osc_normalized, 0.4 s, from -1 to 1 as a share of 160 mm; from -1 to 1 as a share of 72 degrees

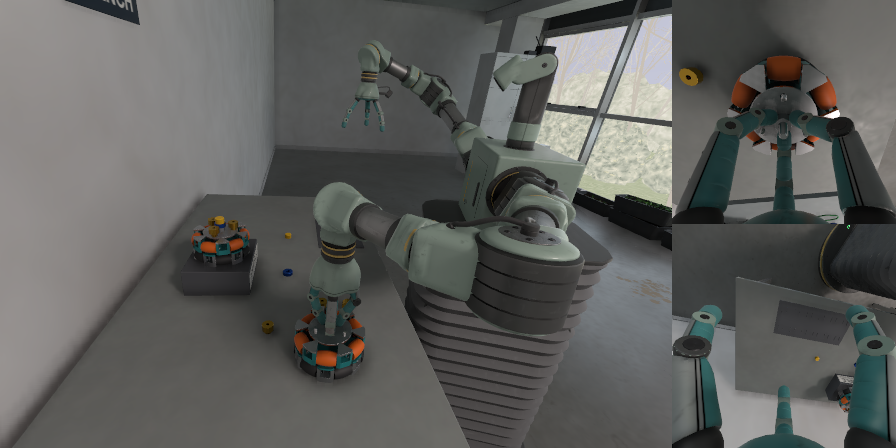R 450 -410 365, 0 0 -100, 0 100 0, 142, tips 0 -82 147, 71 41 147, -71 41 147. L 391 377 83, 1 0 -100, -80 -60 -1, 18, tips 0 16 146, 15 -8 147, -15 -8 146. Base. Camera 314 865 513, 15 -90 -41, -98 -20 7

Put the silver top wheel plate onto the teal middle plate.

[0.000, 0.000, 0.000, 0.000, 0.000, 0.000, -1.00, 0.000, 0.000, 0.000, 0.000, 0.000, 0.000, 0.000, 0.000, 0.000, 0.000, 0.000, 0.000, 0.000, 0.000, 0.000, 0.42, 0.000, 0.079, 0.000, 0.058, -0.033, -0.001, -0.058, -0.036, -0.001, 0.000, 0.000, 0.000]
